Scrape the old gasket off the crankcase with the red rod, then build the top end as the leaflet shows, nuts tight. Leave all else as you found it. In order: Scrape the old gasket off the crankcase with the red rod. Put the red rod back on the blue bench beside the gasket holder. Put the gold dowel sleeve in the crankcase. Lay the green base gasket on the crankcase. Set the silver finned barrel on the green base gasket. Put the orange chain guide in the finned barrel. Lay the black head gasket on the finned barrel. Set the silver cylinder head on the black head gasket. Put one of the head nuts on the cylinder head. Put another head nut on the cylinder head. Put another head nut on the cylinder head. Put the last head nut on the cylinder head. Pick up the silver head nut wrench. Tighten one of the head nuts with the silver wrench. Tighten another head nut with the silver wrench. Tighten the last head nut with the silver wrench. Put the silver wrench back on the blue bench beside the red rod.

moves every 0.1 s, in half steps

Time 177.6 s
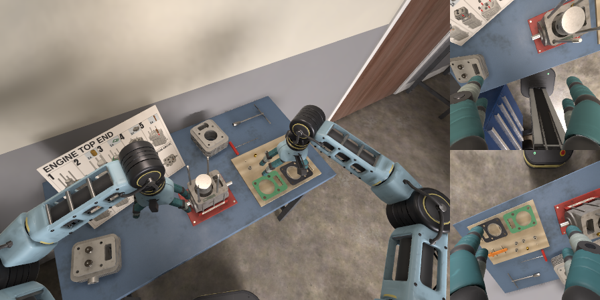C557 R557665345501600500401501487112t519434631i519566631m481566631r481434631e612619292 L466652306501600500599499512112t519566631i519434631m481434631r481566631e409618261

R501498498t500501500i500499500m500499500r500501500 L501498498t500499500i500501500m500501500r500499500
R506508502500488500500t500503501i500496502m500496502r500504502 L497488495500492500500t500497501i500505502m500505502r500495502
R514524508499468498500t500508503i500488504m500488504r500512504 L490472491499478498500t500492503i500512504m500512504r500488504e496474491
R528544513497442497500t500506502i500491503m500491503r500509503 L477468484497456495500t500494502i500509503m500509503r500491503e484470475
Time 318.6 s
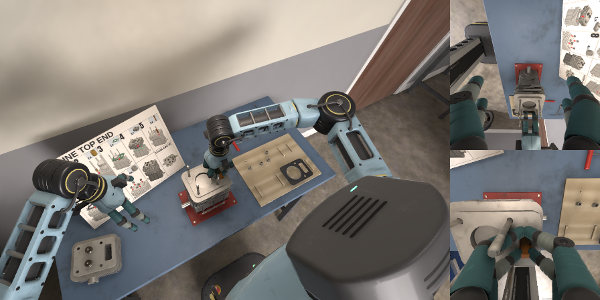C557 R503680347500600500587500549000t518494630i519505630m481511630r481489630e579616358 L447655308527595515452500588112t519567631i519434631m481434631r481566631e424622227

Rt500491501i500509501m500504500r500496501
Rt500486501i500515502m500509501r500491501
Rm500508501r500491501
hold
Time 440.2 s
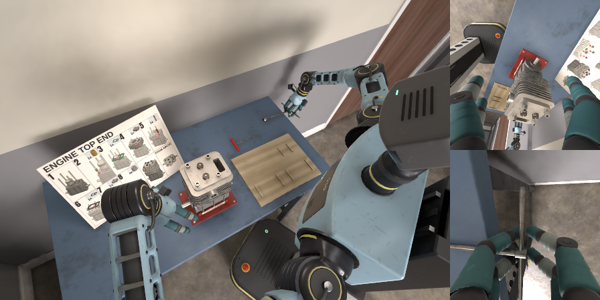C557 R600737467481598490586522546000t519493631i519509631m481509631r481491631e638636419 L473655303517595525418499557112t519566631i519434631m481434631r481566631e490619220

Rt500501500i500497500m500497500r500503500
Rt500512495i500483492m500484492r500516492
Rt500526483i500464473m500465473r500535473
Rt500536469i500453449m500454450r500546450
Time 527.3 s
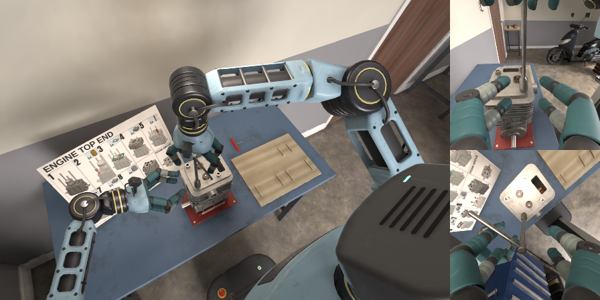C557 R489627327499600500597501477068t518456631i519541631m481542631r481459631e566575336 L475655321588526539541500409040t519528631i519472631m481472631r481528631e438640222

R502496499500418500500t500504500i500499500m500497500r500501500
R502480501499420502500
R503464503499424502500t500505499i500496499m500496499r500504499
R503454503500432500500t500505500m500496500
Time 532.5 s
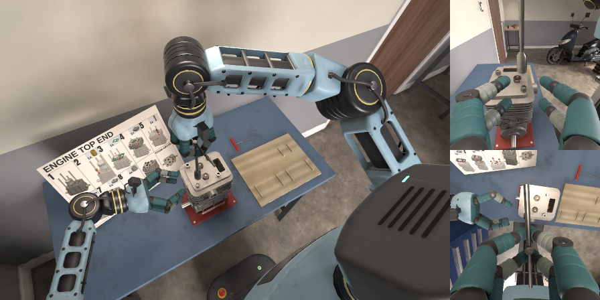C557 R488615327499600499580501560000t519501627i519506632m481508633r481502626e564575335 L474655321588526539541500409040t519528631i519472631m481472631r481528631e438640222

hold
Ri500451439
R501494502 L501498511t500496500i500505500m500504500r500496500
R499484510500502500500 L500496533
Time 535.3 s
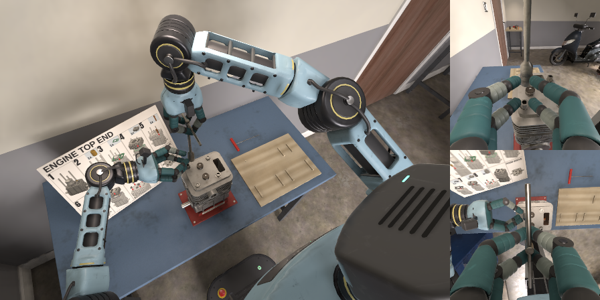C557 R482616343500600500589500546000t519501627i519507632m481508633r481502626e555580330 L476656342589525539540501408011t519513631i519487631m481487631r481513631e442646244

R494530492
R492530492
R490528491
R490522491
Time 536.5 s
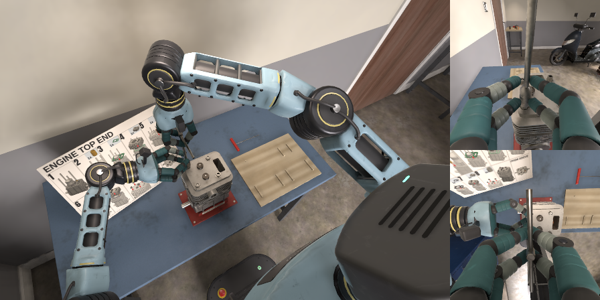C557 R477625340499600500589501546000t519501627i519507632m481508633r481502626e552585329 L477656342589525539540501408011t519514631i519487631m481487631r481513631e442646244

R504502499
hold
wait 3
R507498498
hold
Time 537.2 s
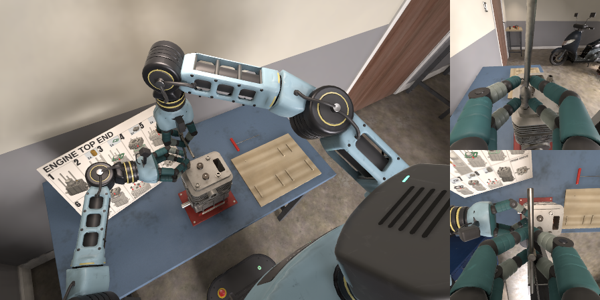C557 R477625340499600500589501546000t519501627i519507632m481508633r481502626e552585329 L476656342589525539540501408011t519514631i519487631m481487631r481513631e442646244

hold
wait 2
L505498497
hold
L503498497
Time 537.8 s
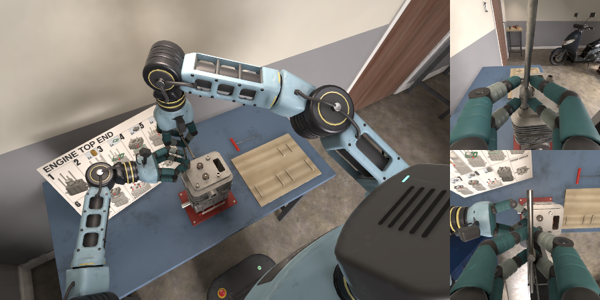C557 R477625340499600500589501546000t519501627i519507632m481508633r481502626e552585329 L477656342588525539540501408011t519514631i519487631m481487631r481513631e442646244

L502498501
L499498502
L501498502
hold
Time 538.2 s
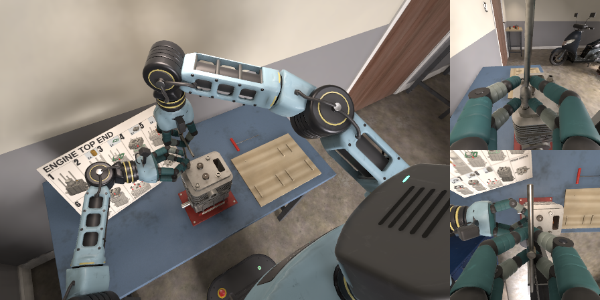C557 R477625340499600500589501546000t519501627i519507632m481508633r481502626e552585329 L476656343589525539540501408011t519514631i519487631m481487631r481513631e442646244

L507500498
hold
L507500496
hold
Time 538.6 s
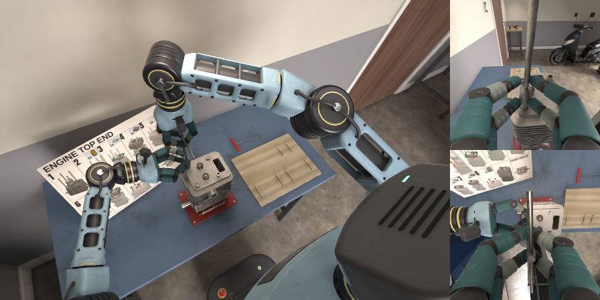C557 R477625340499600500589501546000t519501627i519507632m481508633r481502626e552585329 L477656342588525539540501408011t519514631i519487631m481487631r481513631e442646244

L504500499
L503498503
hold
hold
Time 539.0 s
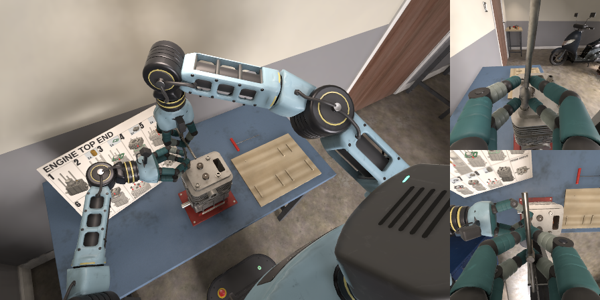C557 R477625340499600500589501546000t519501627i519507632m481508633r481502626e552585329 L477656343589525539540501408011t519514631i519487631m481487631r481513631e442646244

L504498499
L505498497
hold
hold
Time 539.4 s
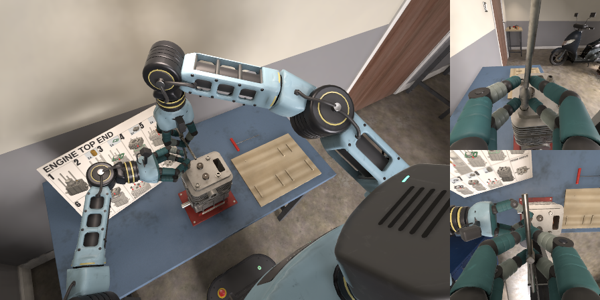C557 R477625340499600500589501546000t519501627i519507632m481508633r481502626e552585329 L477656342589525539540501408011t519514631i519487631m481486631r481513631e442646244

L504498501
L503498503
hold
hold
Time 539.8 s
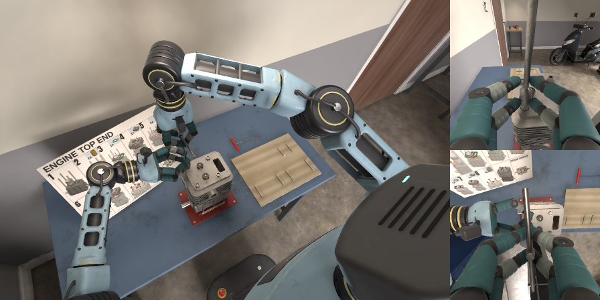C557 R477625340499600500589501546000t519501627i519507632m481508633r481502626e552585329 L477656343589525539540501408011t519514631i519487631m481486631r481514631e442646244

L504500499
L505500495
L507498496
hold
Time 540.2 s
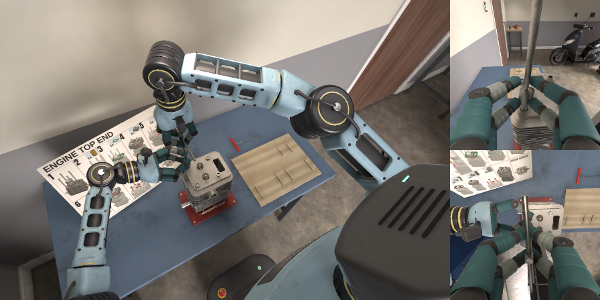C557 R477625340499600500589501546000t519501627i519507632m481508633r481502626e552585329 L477656342588525539540501408011t519514631i519487631m481486631r481514631e442646244

hold
L504498501
hold
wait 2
R510500501 Lm500501499
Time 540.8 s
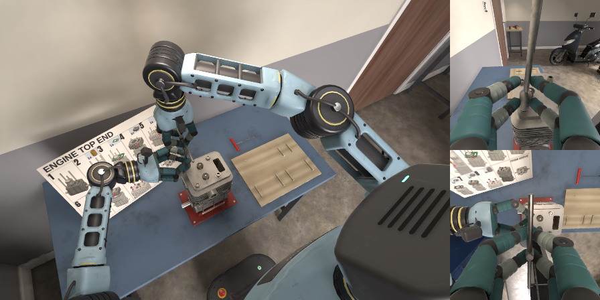C557 R477625340499600500589501546000t519501626i519507632m481508633r481502626e552585330 L477656343589525539540501408011t519514631i519487631m481486631r481514631e442646244

R514500504
R515502504
R515506506 Lt499499500m500501500r500499499
R512510503
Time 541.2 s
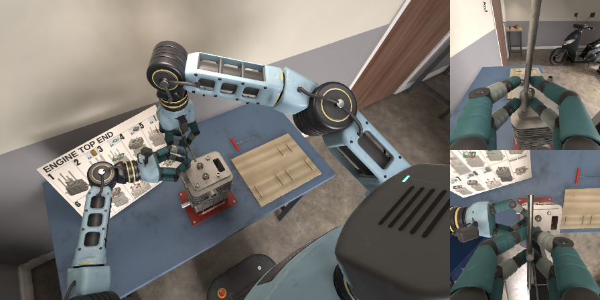C557 R478625341499600500589501546000t519501626i519507632m481508633r481502626e554584331 L477656343589525539540501408011t519514631i519487631m481486631r481514631e442646244

R510512501 L501498498t499504500i500495500m500496500r500504499
L486498492t500506500m500495500r500505500
L471496486i500494500m500494500r500506500
L456496478t501507500i500493500m500492500r500508500
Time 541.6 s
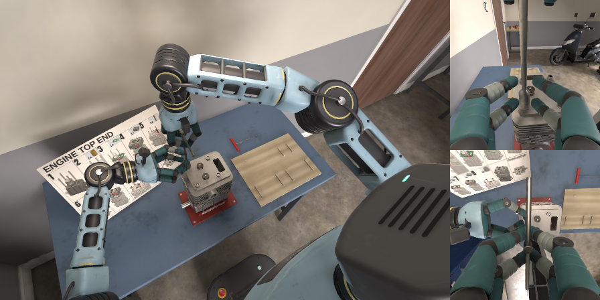C557 R479627341499600500589501546000t519501626i519507632m481508633r481502626e555584333 L475655342588525539540501408020t518519631i519482631m481482631r481518631e442646244

L450496477m500494500r500506500
L452496477t500508500i500491500m500491500r500508500
L458494481r500506500
L472494487
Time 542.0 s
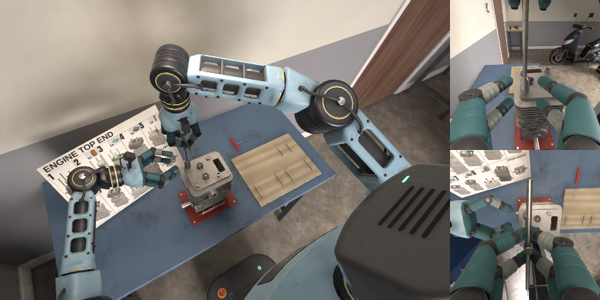C557 R479627341499600500589501546000t519501626i519507632m481508633r481502626e555584333 L467655338588525539540501409036t519526631i519474631m481474631r481526631e441645242

hold
L499498498
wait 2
Rt500527478i500453447m500451446r500537459
Rt500507494i500471476m500469475r500517486
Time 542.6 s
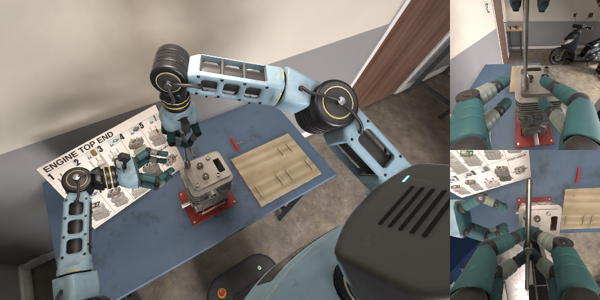C557 R479627341499600500589501546000t519501627i519507632m481508633r481502626e555584333 L465655337589525539540501408040t518528631i519472631m481472631r481528631e440644242

Rt500481504i500506497m500504496r500484503
Rt500472505i500521499m500520499r500470505
Rt500474505m500519499
Rm500517501
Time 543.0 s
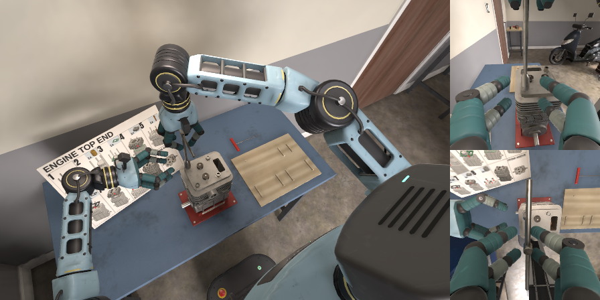C557 R479627341499600500589501546026t519478631i519520631m481520631r481481630e555584333 L465655337589525539540501408040t518528631i519472631m481472631r481528631e440644242

hold
hold
hold
hold
R506482502
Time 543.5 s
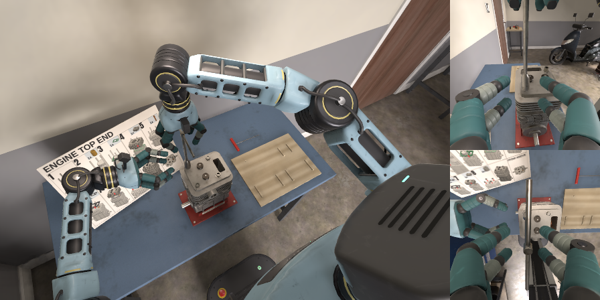C557 R479627341499600500589501546040t519472631i519528631m481528631r481472631e555584333 L465655337589525539540501408040t518528631i519472631m481472631r481528631e440644242

R507452506
R507430506
R507422504
R508436502
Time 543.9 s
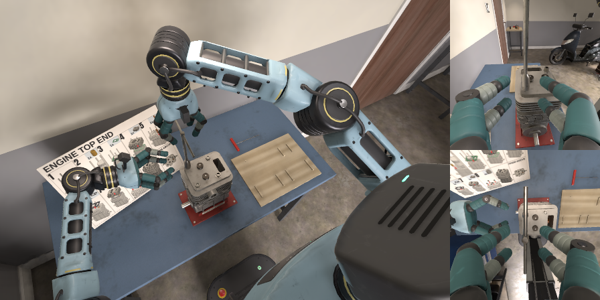C557 R479619342499600500589501546040t519472631i519528631m481528631r481472631e553582329 L465655338589525539540501408040t518528631i519472631m481472631r481528631e440644242

hold
R506484500
hold
hold
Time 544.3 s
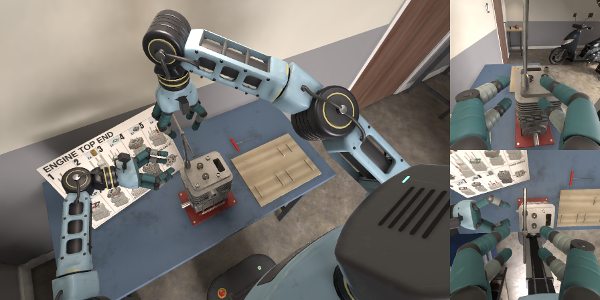C557 R479613343499600500589501546040t519472631i519528631m481528631r481472631e552581326 L465655337589525539540501408040t518528631i519472631m481472631r481528631e440644242

hold
hold
Rt500509502i500497502m500497502r500503502
Rt500528502i500493506m500493505r500508506
Rt500547496i500486508m500486508r500513508
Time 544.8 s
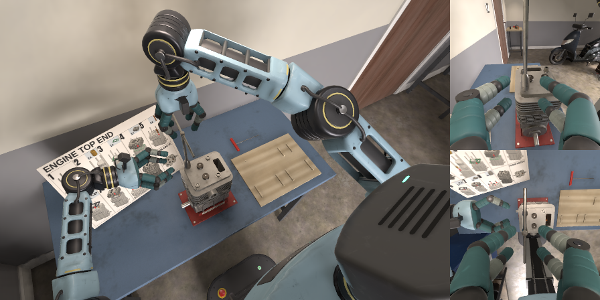C557 R479613343499600500589501546022t519487634i519525635m481525634r481475635e552581326 L465655337589525539540501408040t518528631i519472631m481472631r481528631e440644242

Rt500553486i500485507m500485507r500514506
Rt500540484r500512503
Rt500525485i500491500m500493501
Rt500517489i500487499m500496500r500503500
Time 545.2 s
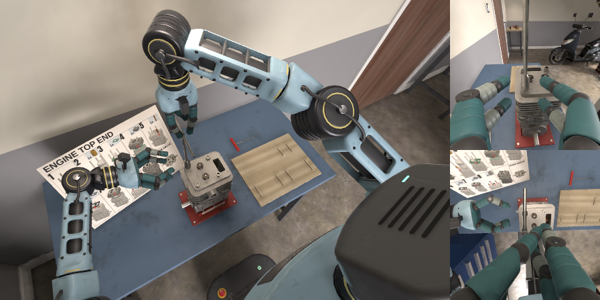C557 R479613343499600500589501546000t518519630i519530641m481513640r481487640e552581326 L465655338589525539540501408040t518528631i519472631m481472631r481528631e440644242

Rt498509494i500479496m500497498r500502498
Rt492501498i500479488m500498490r500502491
Rt488489503i500478475m500497477r500500477
Rt486487501i500484467m500502469r500501469
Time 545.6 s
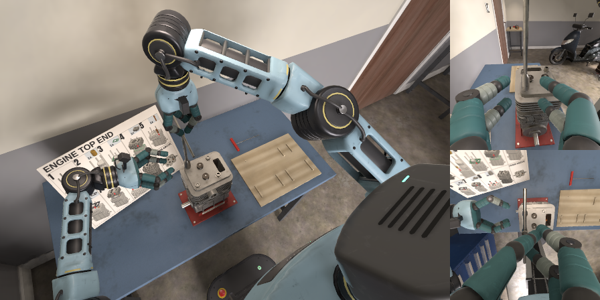C557 R479613343499600500589501546000t510513631i519521632m481507628r481491628e552581326 L465655338589525539540501408040t518528631i519472631m481472631r481528631e440644242

Rt490486502i500488472m500505475r500496475
Rt496494500i500496480m500505485
Rt497494501
Ri500501495m500502497r500498497
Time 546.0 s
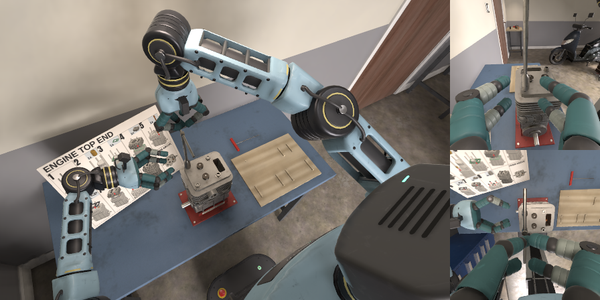C557 R479613343499600500589501546000t502502632i519512608m481512608r481488608e552581326 L465655337589525539540501408040t518528631i519472631m481472631r481528631e440644242

R507500498m500501497r500499497
R511500499t499499500 L508498500 B500501500
R516498502 L514498502 B501503501
R522498504 L520500503 B503506502
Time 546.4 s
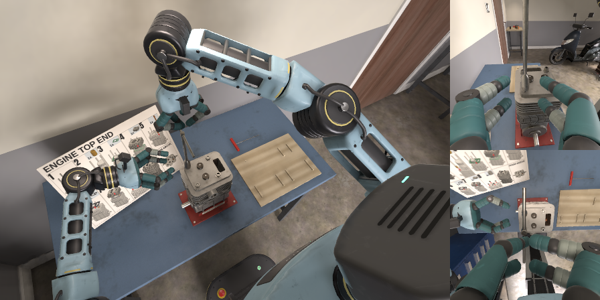C557 R480613343499600500588501547000t501501632i519512606m481513606r481487605e552581327 L465654337588525539540501408040t518528631i519472631m481472631r481528631e440644241

R528500505 L526500505 B504508502
R531500506 L529500508500502500500 B504510503
R539500508498502499500 L537498510e502500509 B504512503
R547498508 L545498510 B505513503
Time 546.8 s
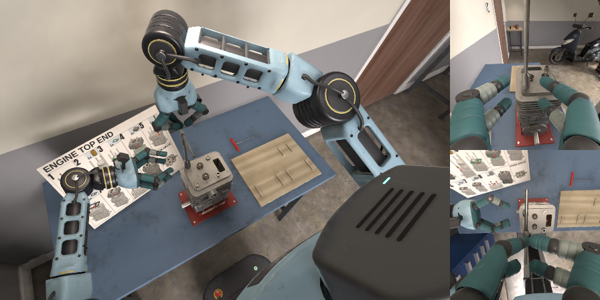C557 R479613343499600500588501547000t501501632i519512606m481513606r481487605e553579332 L464655337588525539540501408040t518528631i519472631m481472631r481528631e436645240

R550498507 L547498510500502500500 B505514503
R551498509500502500500e547486533 L549498511 B505515504
R551500511e546486529 L549498511500502500500 B505515504
R549500509 L547498510 B506514504
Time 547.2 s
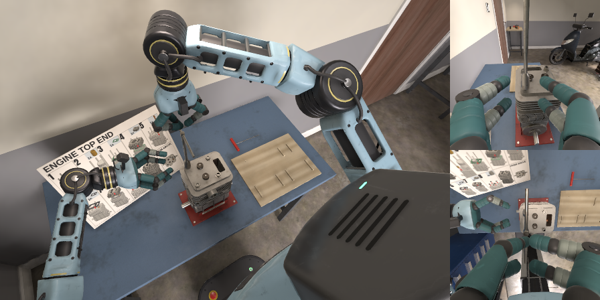C557 R479613342499600500588501547000t501501632i519512606m481513606r481487605e554577337 L464655337588525539540501409040t518528631i519472631m481472631r481528631e430645239

R547500508500502500500 L545498510500502500500 B505513504
R545498510 L543498511 B504511503
R541498509499502498500 L539498508 B504510502
R536498505 L533498507 B504508502
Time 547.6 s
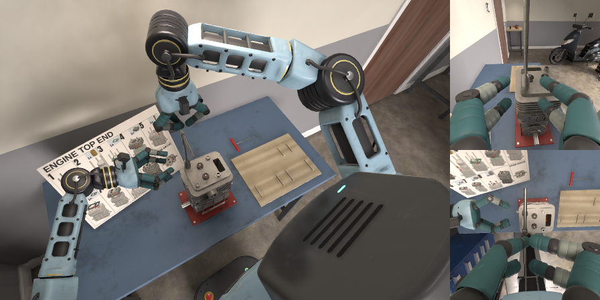C557 R479613343499600500588501547000t501501632i519512606m481513606r481487605e555575340 L464655337588525539540501408040t518528631i519472631m481472631r481528631e426647239

R526500505498502499500 L524500504 B502506502
R516500502 L516500502500502500500 B501503501
hold
hold
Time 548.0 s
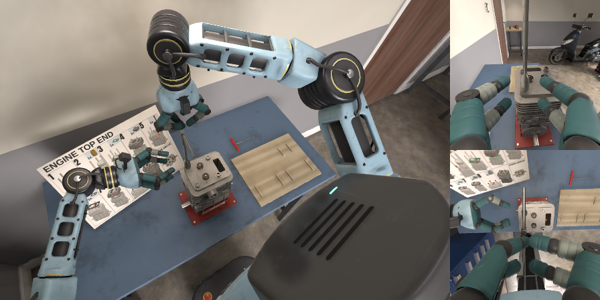C557 R480613343499600500589501546000t501501632i519512606m481513606r481487605e556575341 L465655338589525539540501408040t518528631i519472631m481472631r481528631e424647239

hold
hold
R502500499
hold
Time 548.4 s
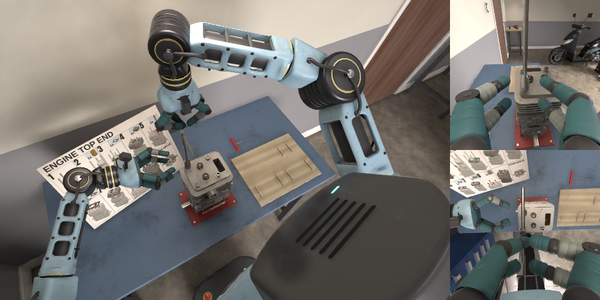C557 R480613343499600500589501546000t501501632i519512606m481513606r481487605e556575341 L465655338589525539540501408040t518528631i519472631m481472631r481528631e425647239

hold
hold
R525504492
R545512485
R561522481
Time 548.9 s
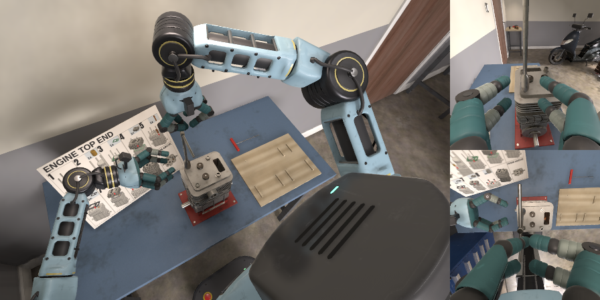C557 R483614342499600500589501546000t501501632i519512606m481513606r481487605e559575342 L465655338589525539540501408040t518528631i519472631m481472631r481528631e425647239

R565530482
R551536486
R526538486
R492530467499494498500
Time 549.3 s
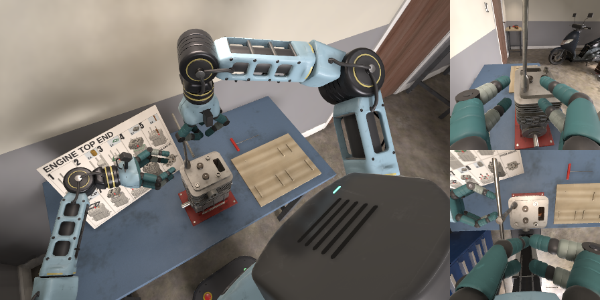C557 R491620340499600500589501546000t501501632i519512606m481513606r481487605e567576346 L466655338589525539540501408040t518528631i519472631m481472631r481528631e425647239

R458518446501488498500
R426508443501482498500
R405502459500480500500
R402502495499480502500
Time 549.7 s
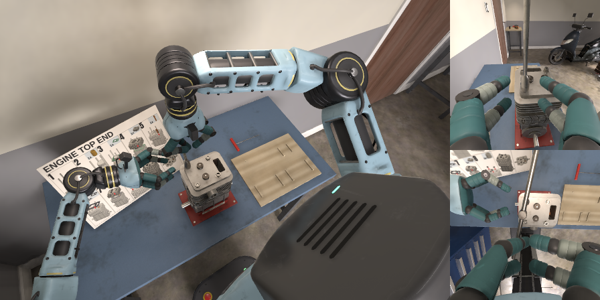C557 R481622332500600500584500554000t501501632i519512606m481513606r481487605e557577343 L466655338589525539540501408040t518528631i519472631m481472631r481528631e425647239

R410504535499480502500
R438502571499482502500t500499500
R469500593501482502500
R511498600501480502500
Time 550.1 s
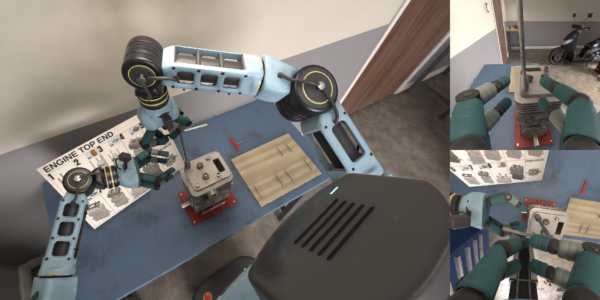C557 R469622340501600499578500562000t501500632i519512606m481513606r481487605e544581338 L465655338589525539540501408040t518528631i519472631m481472631r481528631e425647239

R550498594501480502500
R583496569501480502500e575494544
R604498537501480502500
R607498495502480501500
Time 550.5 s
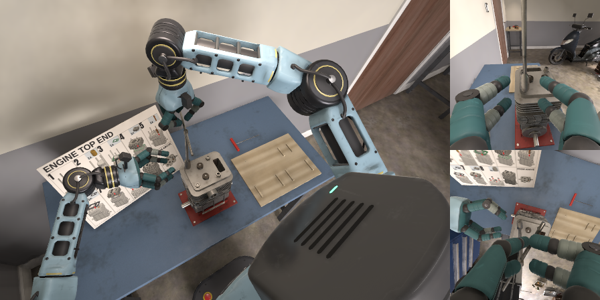C557 R479622353499600499570501571000t501499633i519512606m481513606r481487605e555581344 L465655338589525539540501408040t518528631i519472631m481472631r481528631e425647239

R598500455500480500500
R568502421501482498500t500501500
R532504401499482498500
R488504396499480498500
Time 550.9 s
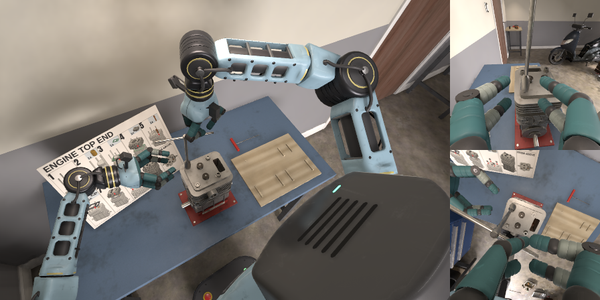C557 R491623344499600500562500578000t501500632i519512606m481513606r481487605e567580348 L466655338589525539540501408040t518528631i519472631m481472631r481528631e425647239

R452502401499480498500
R420502427498480499500
R402500462498482499500
R401498507498480501500
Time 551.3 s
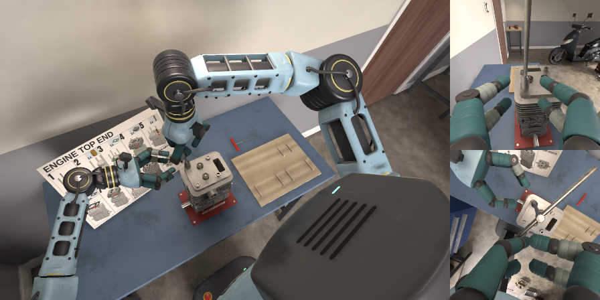C557 R480623331500600500553500585000t501501632i519512606m481513606r481487605e555579343 L466655338589525539540501408040t518528631i519472631m481472631r481528631e425647239

R411496547499480502500
R439496583501480502500
R475496605501482502500
R518494604501482502500t500500499
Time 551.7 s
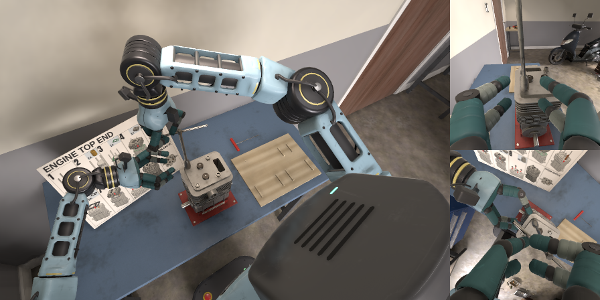C557 R468622341500600499543501590000t501500632i519512606m481513606r481487605e543583338 L465655338589525539540501408040t518528631i519472631m481472631r481528631e425647239

R557494591501480502500e541500531
R588496558501480502500
R607498524502480501500
R606502480500482500500t500501499
